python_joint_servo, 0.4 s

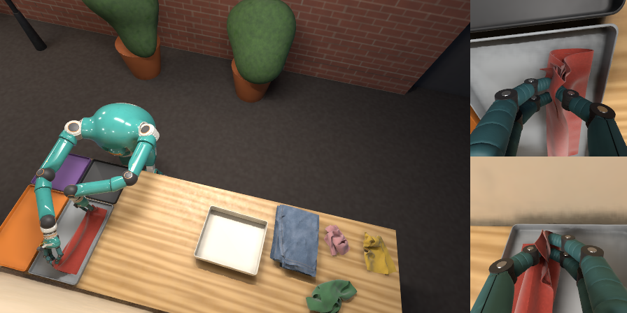R joints 108 43 -65 49 -122 48 -46, 856 -175 907, 76 8 -65, -3 -99 -15, 0, tips 0 -11 147, 12 7 147, -12 5 148. L joints 119 22 -66 70 -98 96 143, 549 -97 885, 11 -2 -99, 35 94 2, 0, tips 0 15 145, 12 -4 146, -12 -1 146. Torso joints 364. Base. Camera 1011 742 2483, -48 3 -87, -3 100 5
right.servo_j([1.884, 0.749, -1.128, 0.863, -2.121, 0.845, -0.801])
right.gripper.move(0.000)
right.move_thumb(0.000, -0.011, 0.147)
right.move_index(0.012, 0.007, 0.147)
right.move_middle(-0.012, 0.005, 0.148)
left.servo_j([2.080, 0.376, -1.159, 1.215, -1.709, 1.667, 2.489])
left.gripper.move(0.000)
left.move_thumb(0.000, 0.015, 0.145)
left.move_index(0.012, -0.004, 0.146)
left.move_middle(-0.012, -0.001, 0.146)
torso.move(0.364)
base.move(0.000, 0.000, 0.000)

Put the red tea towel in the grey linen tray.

right.servo_j([1.830, 0.803, -1.109, 0.891, -2.072, 0.815, -0.851])
right.move_thumb(0.000, 0.008, 0.137)
right.move_index(0.012, -0.007, 0.141)
right.move_middle(-0.012, -0.009, 0.140)
left.servo_j([2.074, 0.323, -1.172, 1.157, -1.715, 1.652, 2.496])
left.move_thumb(0.000, -0.009, 0.132)
left.move_index(0.012, 0.015, 0.135)
left.move_middle(-0.012, 0.018, 0.135)
